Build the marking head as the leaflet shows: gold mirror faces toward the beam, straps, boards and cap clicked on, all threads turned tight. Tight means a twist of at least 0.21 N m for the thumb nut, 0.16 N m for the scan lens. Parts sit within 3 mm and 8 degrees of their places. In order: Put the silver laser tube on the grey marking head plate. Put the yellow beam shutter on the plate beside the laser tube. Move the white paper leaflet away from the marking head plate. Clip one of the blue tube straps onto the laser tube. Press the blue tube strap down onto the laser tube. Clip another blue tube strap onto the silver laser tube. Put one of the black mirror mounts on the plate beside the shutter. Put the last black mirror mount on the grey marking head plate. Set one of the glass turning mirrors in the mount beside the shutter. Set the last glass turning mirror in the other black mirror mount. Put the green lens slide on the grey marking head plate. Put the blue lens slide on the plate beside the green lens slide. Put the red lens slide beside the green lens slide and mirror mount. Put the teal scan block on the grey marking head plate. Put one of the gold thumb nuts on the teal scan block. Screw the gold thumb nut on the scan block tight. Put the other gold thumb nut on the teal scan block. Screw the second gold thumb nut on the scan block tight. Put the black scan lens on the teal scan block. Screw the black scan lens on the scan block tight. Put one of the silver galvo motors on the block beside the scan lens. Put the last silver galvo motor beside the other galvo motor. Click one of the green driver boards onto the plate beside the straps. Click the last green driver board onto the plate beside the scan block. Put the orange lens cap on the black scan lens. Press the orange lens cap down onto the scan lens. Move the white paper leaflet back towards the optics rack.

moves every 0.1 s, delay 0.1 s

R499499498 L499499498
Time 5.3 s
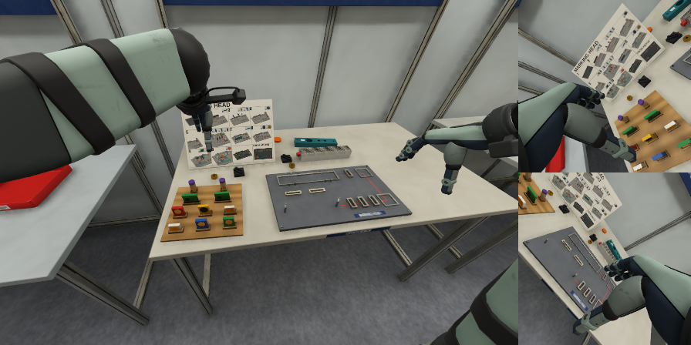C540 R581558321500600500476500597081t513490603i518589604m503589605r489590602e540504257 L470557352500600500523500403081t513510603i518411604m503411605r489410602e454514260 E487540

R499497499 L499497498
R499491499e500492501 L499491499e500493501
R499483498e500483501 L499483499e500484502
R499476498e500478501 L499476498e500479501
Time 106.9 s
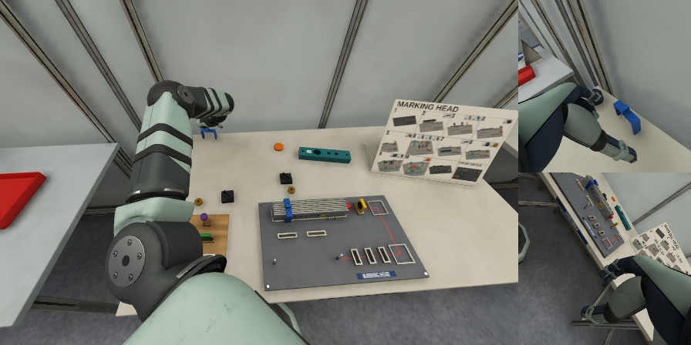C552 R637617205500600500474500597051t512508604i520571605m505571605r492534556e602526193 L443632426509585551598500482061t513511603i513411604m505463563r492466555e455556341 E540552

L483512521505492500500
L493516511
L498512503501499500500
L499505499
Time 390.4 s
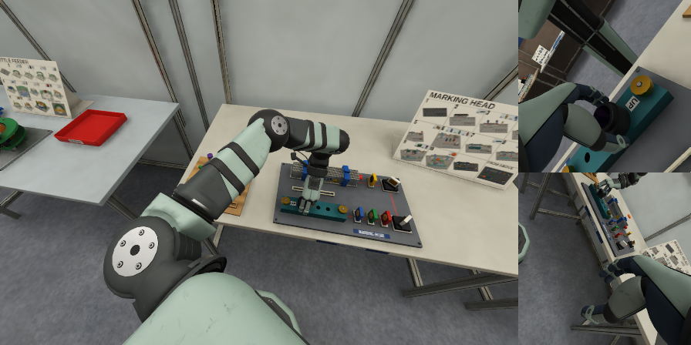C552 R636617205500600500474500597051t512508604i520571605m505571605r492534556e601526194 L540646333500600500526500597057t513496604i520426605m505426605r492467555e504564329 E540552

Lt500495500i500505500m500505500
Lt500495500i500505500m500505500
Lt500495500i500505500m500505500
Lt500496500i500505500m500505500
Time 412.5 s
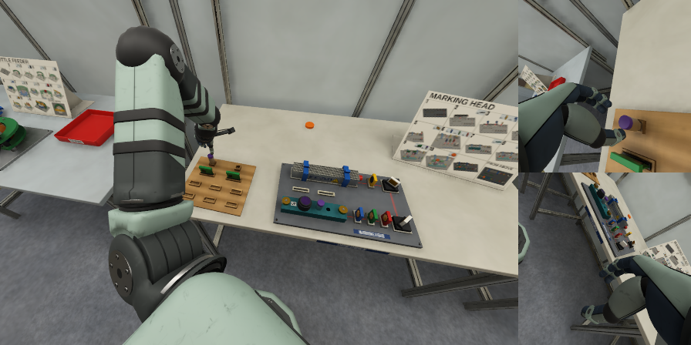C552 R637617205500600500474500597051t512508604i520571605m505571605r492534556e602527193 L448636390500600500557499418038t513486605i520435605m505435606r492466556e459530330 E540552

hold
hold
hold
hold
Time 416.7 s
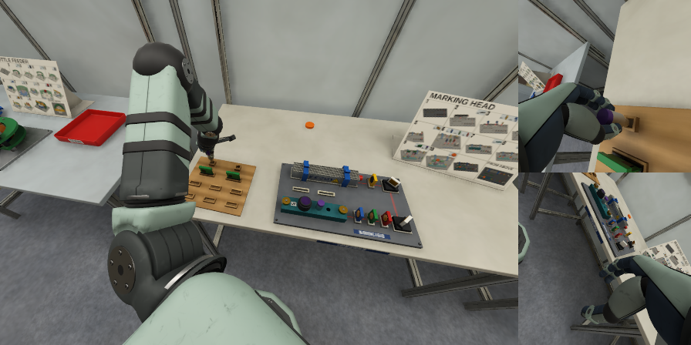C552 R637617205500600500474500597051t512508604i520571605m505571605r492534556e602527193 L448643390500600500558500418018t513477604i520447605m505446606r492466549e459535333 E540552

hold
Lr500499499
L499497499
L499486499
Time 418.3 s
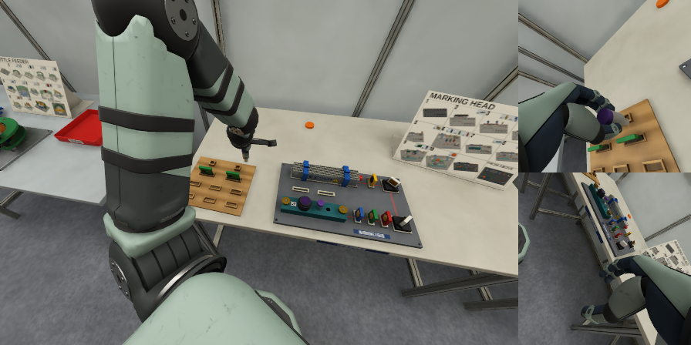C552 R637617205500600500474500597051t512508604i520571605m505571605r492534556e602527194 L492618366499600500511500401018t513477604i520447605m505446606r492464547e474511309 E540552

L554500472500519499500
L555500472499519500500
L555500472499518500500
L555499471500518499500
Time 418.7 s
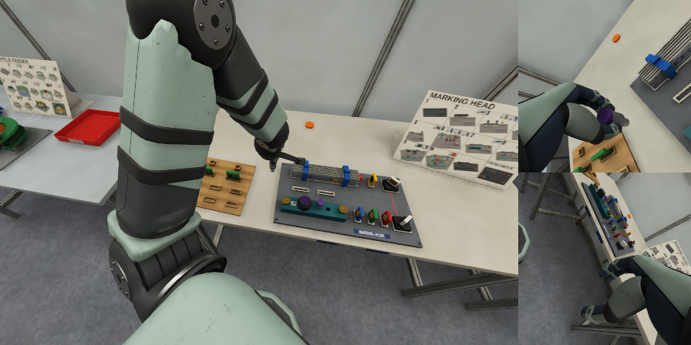C551 R637617205500600500474500597051t512508604i520571605m505571605r492534556e602526194 L515618354499600499484499401017t513477604i520447605m505446606r492464547e484511304 E540552

L554499470500519499500
L554499471499519500500
L554502472499518500500
L553512471500518500500
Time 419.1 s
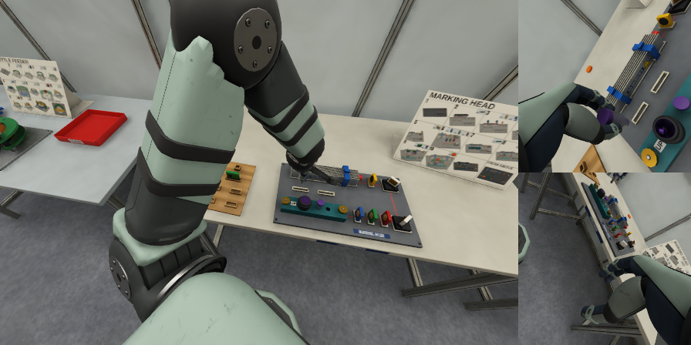C551 R637617205500600500474500597051t512508604i520571605m505571605r492534556e602526194 L539618342498600499458499409017t513477604i520447605m505446606r492464547e494512298 E540552

L549522471500517500500
L535532478500512499500
L520536487500507499500e523529518
L508531494500504499500e514526521
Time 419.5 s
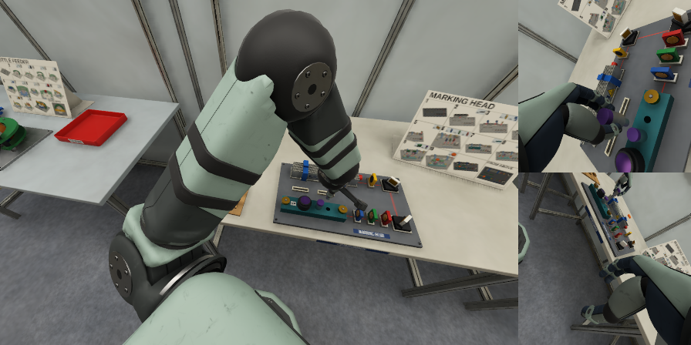C551 R636617206500600500474500597051t512508604i520571605m505571605r492534556e601526194 L559627330498600499438498421017t513477604i520447605m505446606r492464547e507521297 E540552

L501521499
L498511500t500489497
hold
hold
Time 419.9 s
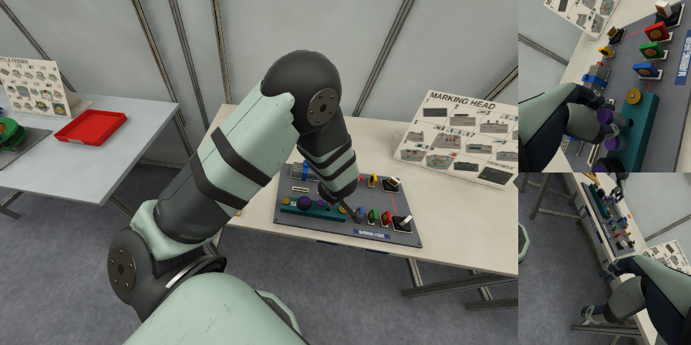C552 R636617205500600500474500597051t512508604i520571605m505571605r492534556e601526194 L562638328498600499436498424017t513477604i520447605m505446606r492464547e512528302 E540552

hold
hold
hold
hold
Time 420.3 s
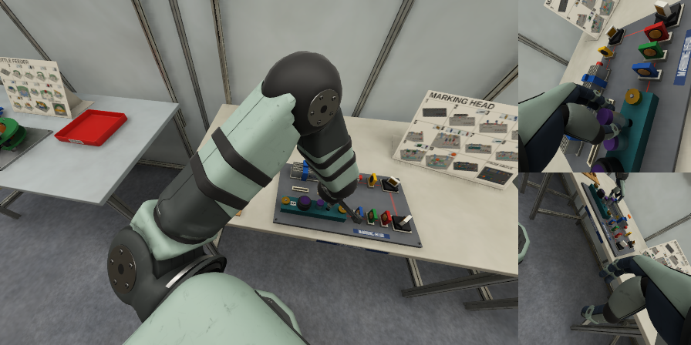C551 R636617206500600500474500597051t512508604i520571605m505571605r492534556e601526194 L562638329498600499436499424017t512477604i520447605m505446606r492464547e512529302 E540552

L497499500
hold
hold
L499499500
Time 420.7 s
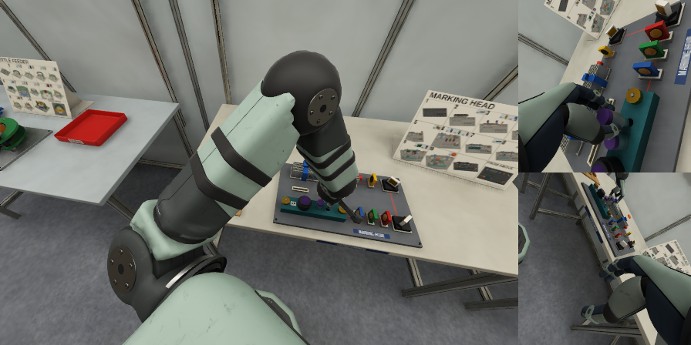C551 R636617206500600500474500597051t512508604i520571605m505571605r492534556e601526194 L562638329499600499436499424017t512477604i520447605m505446606r492464547e512528302 E540552

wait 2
L500500500
L501503500
L501507501
L500510501
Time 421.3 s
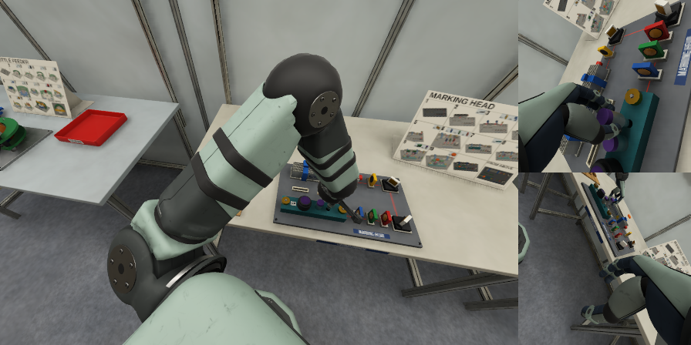C551 R636617206500600500474500597051t512508604i520571605m505571605r492534556e601526194 L563639329498600499436499424017t512477604i520447605m505446606r492464547e512529303 E540552

L499511500e505511506
L498512500e503512509
L499513500e503514511
L499510500e503512508
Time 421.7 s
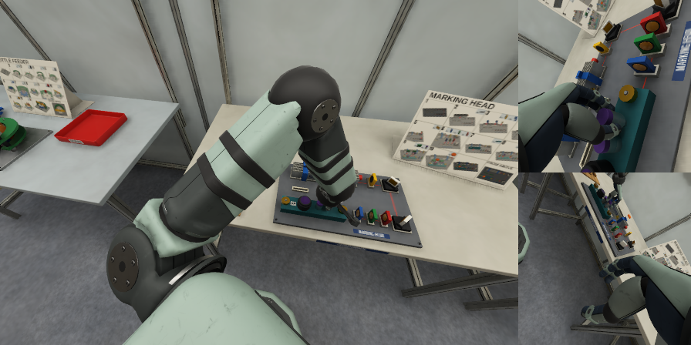C551 R636617206500600500474500597051t512508604i520571605m505571605r492534556e601526194 L563644329498600499436498423017t512477604i520447605m505446606r492464547e514533305 E540552

L499504500e502507504
Le501503501
hold
L499500500
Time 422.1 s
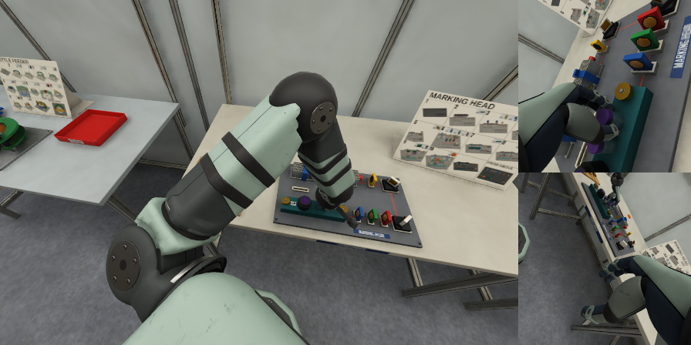C551 R637617206500600500474500597051t512508604i520571605m505571605r492534556e601526194 L563646329498600499436499424018t512477604i520447605m505447605r492464547e514536307 E540552

Lt501494499i500503500m500503499
Lt501500500i500499500m500501500
Lt500501500m500499500
hold
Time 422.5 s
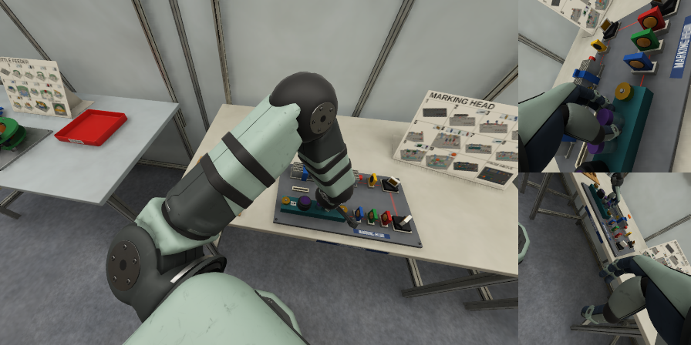C551 R637617206500600500474500597051t512508604i520571605m505571605r492534556e601526194 L563646329498600499436499423019t512478605i521447605m505446606r492464547e514536307 E540552

L499499499t500500499i500499500m500498500
Lt500501500i500498500
L498495499t500504500i500495500m500495500
L498487499t501508500i500491500m500491500r500501504
L494477501501497500500t501506500i500492500
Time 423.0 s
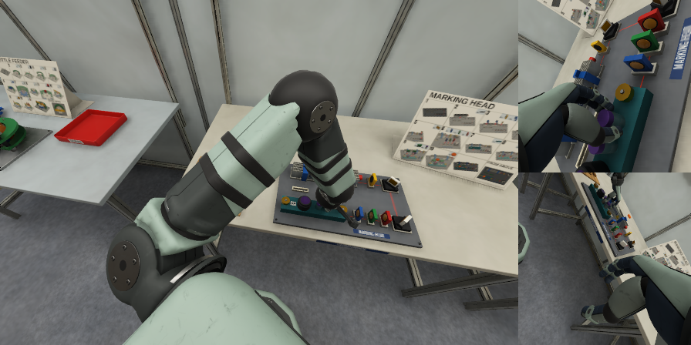C551 R636617205500600500474500597051t512508604i520571605m505571605r492534556e601526194 L563645329498600499436499424027t512482604i520443605m505442606r492464547e514535307 E540552

L486470504501492500500r500501504
L475472509500485500500r500501505
L464481516500478500500
L457492520500473500500r500501503
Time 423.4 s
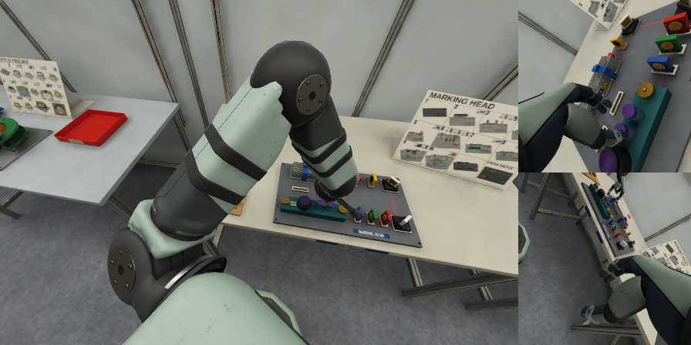C551 R636617206500600500474500597051t512508604i520571605m505571605r492534556e601526194 L556634332499600500449499414038t513486604i520436605m505436606r492466553e509527304 E540552

L455498522500471500500
L452499524500469500500r500500501
L446498525500465500500
L440498525501462500500
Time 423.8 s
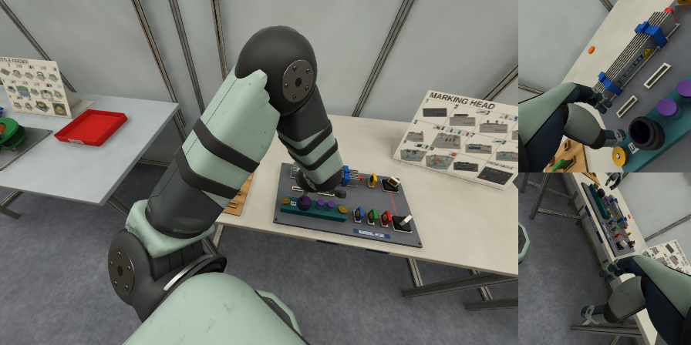C551 R636617206500600500474500597051t512508604i520571605m505571605r492534556e601526194 L536633341499600499490499400038t513487604i520436605m505436606r492466555e505524306 E540552

L438499525501461500500
L439500525500461500500
L441500526500462500500
L444500526500463500500
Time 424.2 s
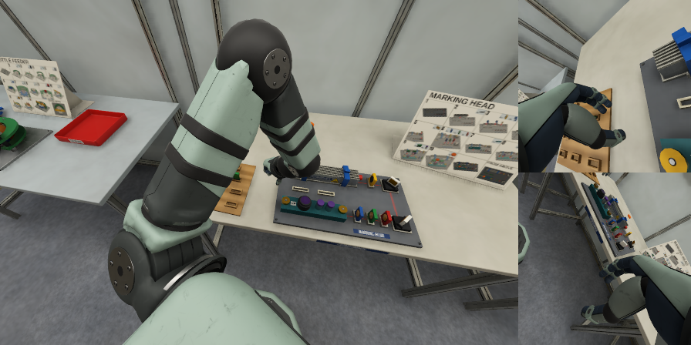C551 R637617206500600500474500597051t512508604i520571605m505571605r492534556e602526194 L511632352500600499546499411038t513487604i520436605m505436606r492466555e498524312 E540552

L446500525500464500500
L449502523501467501500
L452503521501469501500
L456506518500471500500
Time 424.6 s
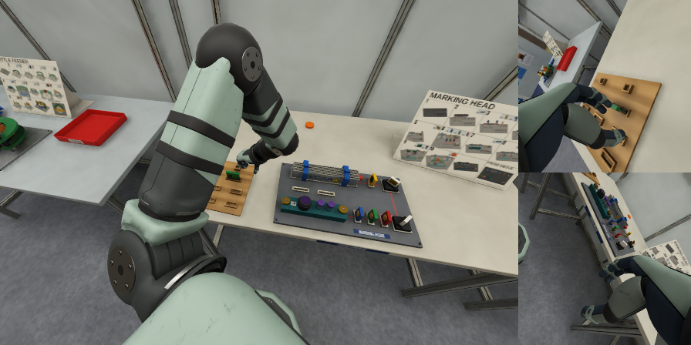C552 R637617205500600500474500597051t512508604i520571605m505571605r492534556e602526194 L489633362500600500584500445038t513487604i520436605m505436606r492466555e490527320 E540552

L459512517500474500500
L468517513500480500500
L482519506500490500500
L493515500
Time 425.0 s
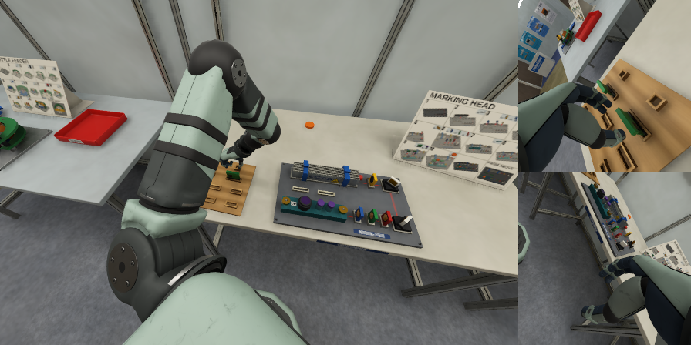C552 R637617205500600500474500597051t512508604i520571605m505571605r492534556e602526193 L474638369500600500597500476038t513487604i520436605m505436606r492466555e484534328 E540552

hold
L500501499501500500500
hold
L499500500500500500500
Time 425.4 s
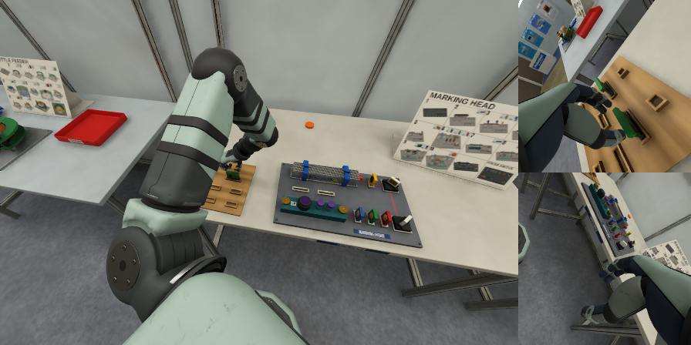C551 R637617205500600500474500597051t512508604i520571605m505571605r492534556e602526194 L474641369500600500597500477038t513487604i520436605m505436606r492466555e483537330 E540552

Li499498500m500500499
Lt500505501i498492501m499509495
Lt500514501i496484501m499520483
Lt500520499i494480499m500525468
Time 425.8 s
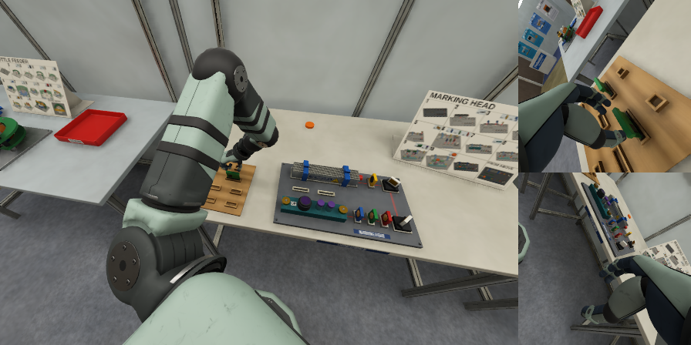C552 R637617205500600500474500597051t512508604i520571605m505571605r492534556e602526193 L474641369500600500597500477041t513490605i519430606m505441602r492466555e484537330 E540552

Lt500518498i495484498m501517465
hold
hold
Li499498499m500500496
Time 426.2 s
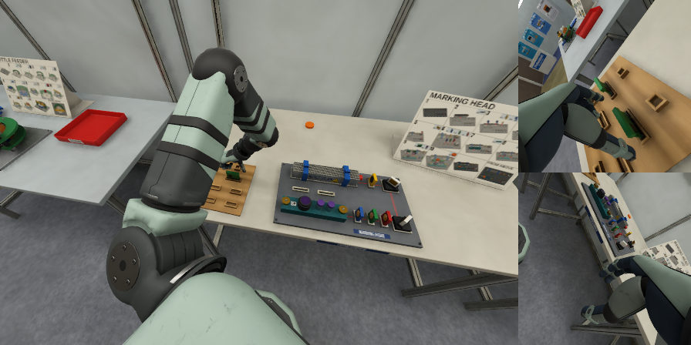C552 R637617205500600500474500597051t512508604i520571605m505571605r492534556e602526194 L474641369500600500597500477059t512510603i514413605m505463565r492466555e484537330 E540552

Lm500500498
hold
L498504500t500497501i500504501
L497512500t500496501i500505501
L497517500i500504500
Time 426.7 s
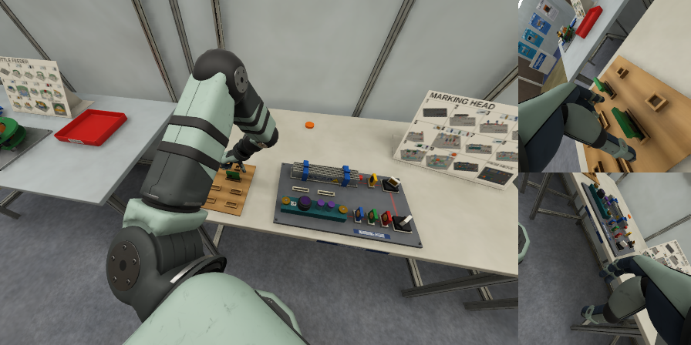C551 R637617205500600500474500597051t512508604i520571605m505571605r492534556e602526194 L474643369500600500597500477056t513509604i513417606m505463562r492466555e484537331 E540552

L497517500t500495500i500500499
L498512500t500495501
Lt500484502i500509501m500500498r500500498
L499501499t500498500i500495498m500501500r500500501
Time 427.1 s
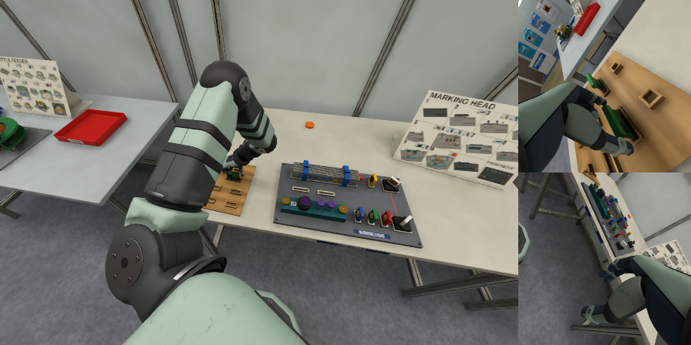C552 R637617205500600500474500597051t512508604i520571605m505571605r492534556e602526193 L473649369500600500597500477047t513502605i513423607m505463562r492466555e485542333 E540552

Lt500499500i500495499r500500501
Lt500498500i500496499m500500499r500500499
Lt500494500i500501500m500500498
Lt500494500i500503500m500500498r500500497
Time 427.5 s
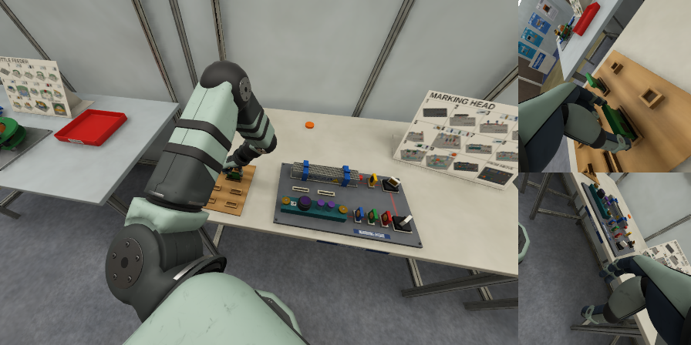C552 R637617205500600500474500597051t512508604i520571605m505571605r492534556e602526194 L473649369500600500597500477040t512497606i513425608m505464561r492466555e485542333 E540552

L499500499t500506499i500490498m500500502r500500501
Lt501495500i500499500m500500501r500500501
Lt501484499i500511500m500500498r500499499
Lt501480499i501518500r500500498
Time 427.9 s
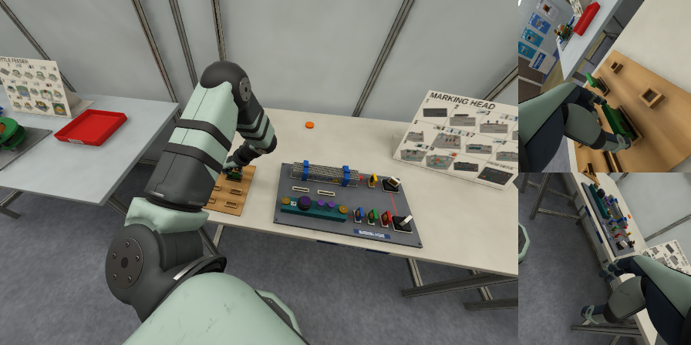C552 R637617205500600500474500597051t512508604i520571605m505571605r492534556e602526193 L473649368500600500597500477038t513495605i513424607m505464562r492466554e485542333 E540552

Lt500486499i500512500m500500497r500500498
Lt500490499i500506499m500500497r500500498
Lr500500498
Lt501489499i501508499m500500497r500500498
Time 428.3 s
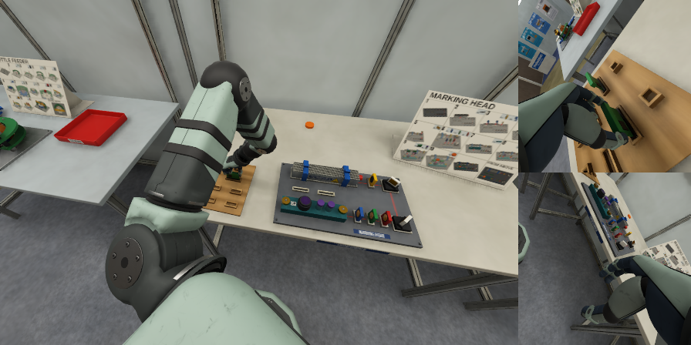C552 R637617205500600500474500597051t512508604i520571605m505571605r492534556e602526193 L473649368500600500597500477033t513491605i513427607m505464557r492466551e485542333 E540552

Lt501488498i501510499r500500498
L498498500t501487498i501512499m500500498r500500498
L499493500
L499487500m500499498r500499498
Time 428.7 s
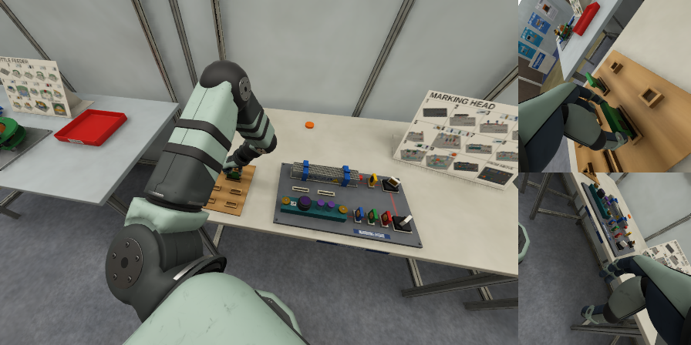C552 R637617205500600500474500597051t512508604i520571605m505571605r492534556e602526193 L473648368500600500597500477033t513491604i513428606m505464555r492466549e485542333 E540552

L499482500
L499481500
L499487500
Lr500499499
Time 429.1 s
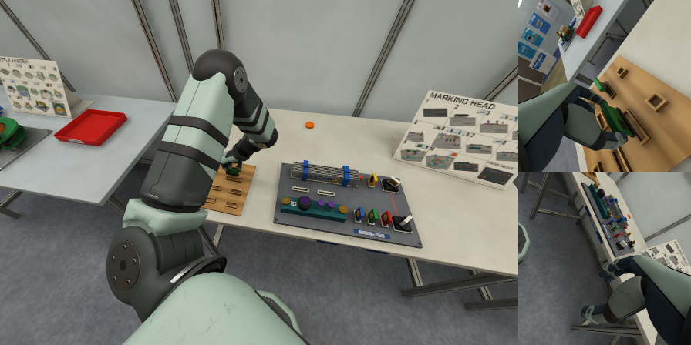C552 R637617205500600500474500597051t512508604i520571605m505571605r492534556e602526194 L473641369500600500597500477033t513491604i513427606m505463553r492465547e483537331 E540552

hold
L499500500
L500499499
L507492497
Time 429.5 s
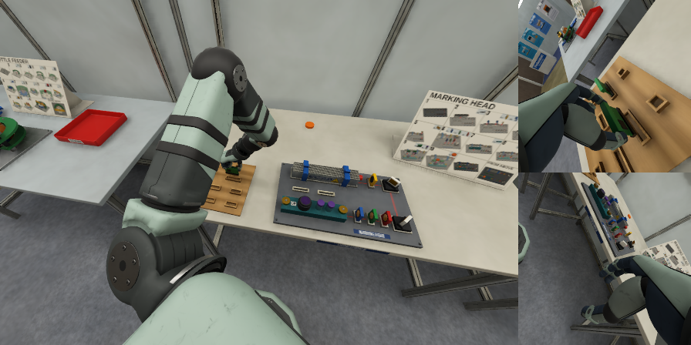C552 R637617205500600500474500597051t512508604i520571605m505571605r492534556e602526193 L473641369500600500597500477033t513491604i513427606m505463553r492464547e483537330 E540552

L516486495
L529487493500499500500
L539492491
L546497490500499499500
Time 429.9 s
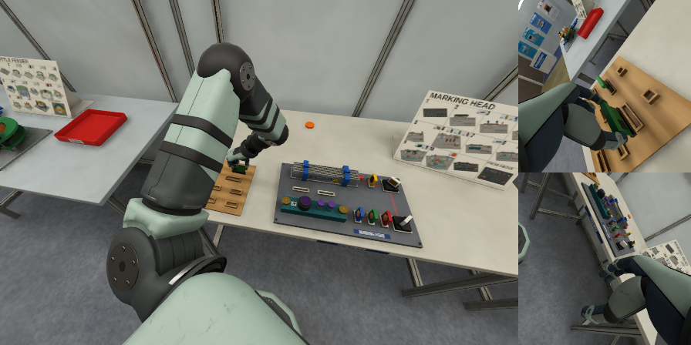C552 R637617205500600500474500597051t512508604i520571605m505571605r492534556e602526194 L483637367500600500597500478033t513491604i513427606m505463553r492464547e487534328 E540552

L549499490500498499500
L553500489500498499500
L557500488500499499500
L557500487500499499500
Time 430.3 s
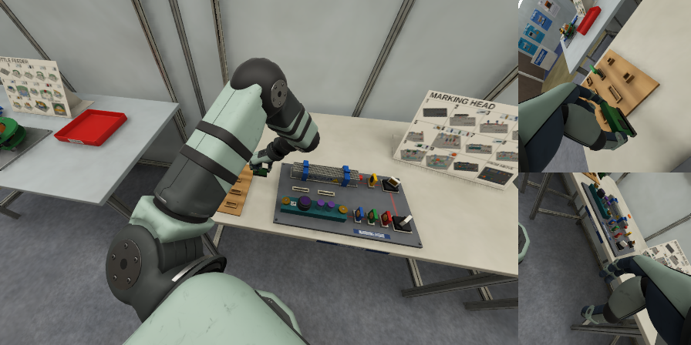C552 R637617205500600500474500597051t512508604i520571605m505571605r492534556e602526193 L505636362501600500598499480033t513491604i513427606m505463553r492464547e500538323 E540552

L554499486500498499500
L550500488500498499500
L548503489
L545508490500499499500
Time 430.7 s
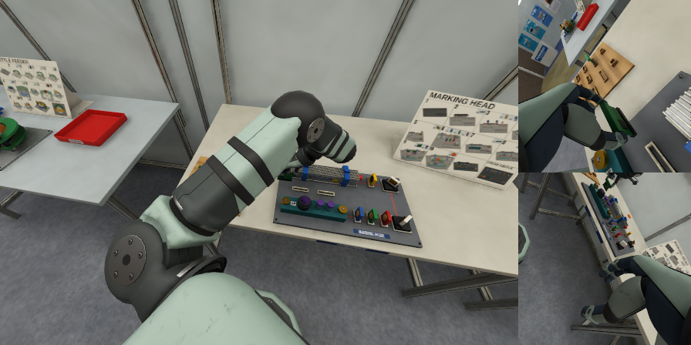C551 R636617205500600500474500597051t512508604i520571605m505571605r492534556e601526194 L528636357502600500598498482033t513491604i513427606m505463553r492464547e515546314 E540552

L540511490
L526514492500499499500
L511515496
L500509500
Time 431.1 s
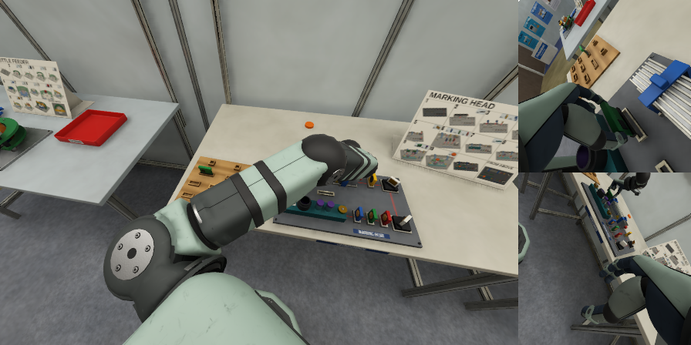C551 R636617205500600500474500597051t512508604i520571605m505571605r492534556e601526194 L542642354502600500599498484033t513491604i513427606m505463553r492464546e525560306 E540552

L498503500
hold
hold
hold
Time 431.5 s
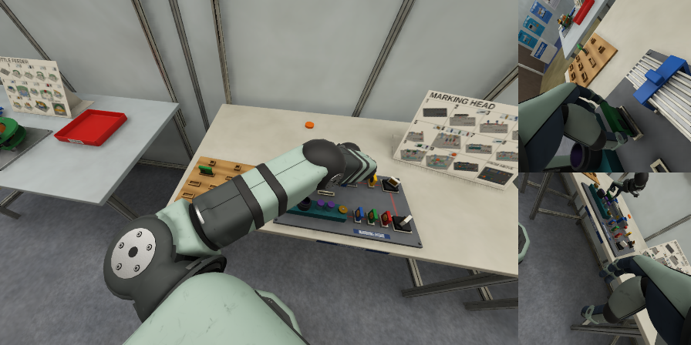C552 R636617205500600500474500597051t512508604i520571605m505571605r492534556e601526194 L543643354503600500599497484033t513491604i513427606m505463553r492464546e526563305 E540552

hold
L497499500
hold
hold
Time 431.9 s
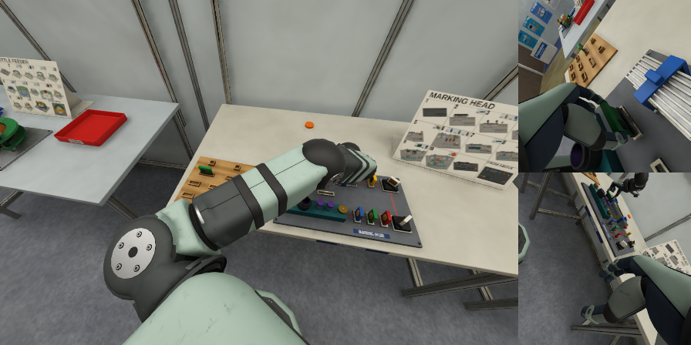C551 R636617205500600500474500597051t512508604i520571605m505571605r492534556e601526194 L543643354503600500599498484033t513491604i513427606m505463553r492464546e526563305 E540552

L497499499
hold
hold
L496501499500500499500
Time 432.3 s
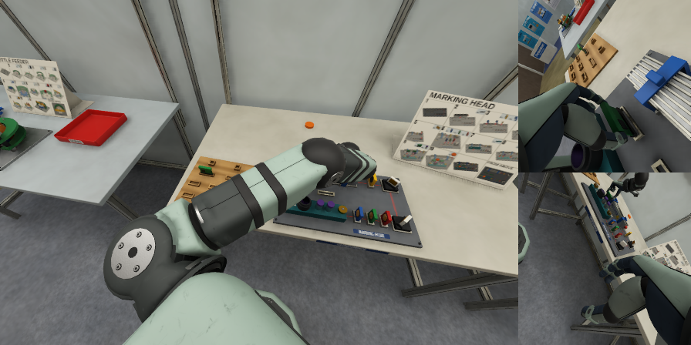C551 R636617205500600500474500597051t512508604i520571605m505571605r492534556e601526194 L543643354503600500599497484033t513491604i513427606m505463553r492464546e526562306 E540552

L494502499500500498500
L494504500
L496506501
L497508500
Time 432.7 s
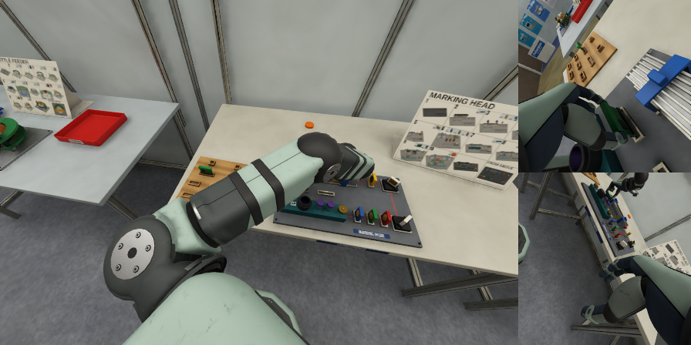C551 R636617205500600500474500597051t512508604i520571605m505571605r492534556e601526194 L542645354504600500599496484033t513491604i513427606m505463553r492464546e525561307 E540552

L498509500
L498506500
hold
hold
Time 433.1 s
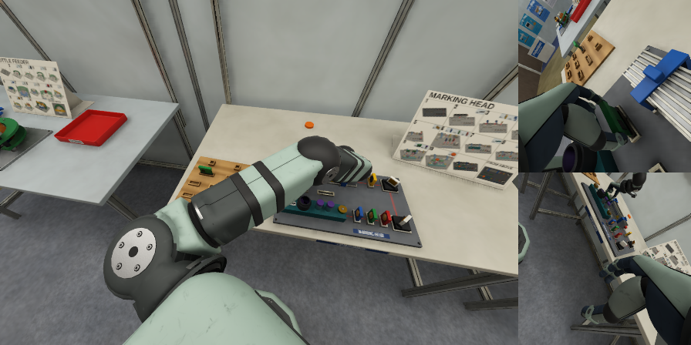C551 R636617206500600500474500597051t512508604i520571605m505571605r492534556e601526194 L542647354504600500599496484034t513491604i513428606m505463553r492464546e525563308 E540552

hold
L497495501
L497490501
L497491500
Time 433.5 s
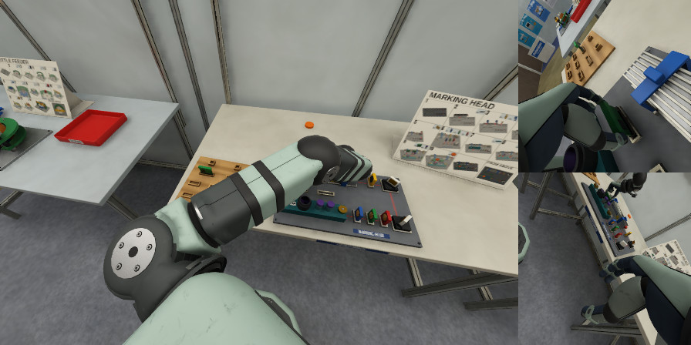C551 R636617206500600500474500597051t512508604i520571605m505571605r492534556e601526194 L541646354504600500599496484034t513491604i513428606m505463553r492464546e525563308 E540552

hold
L498498499
hold
hold
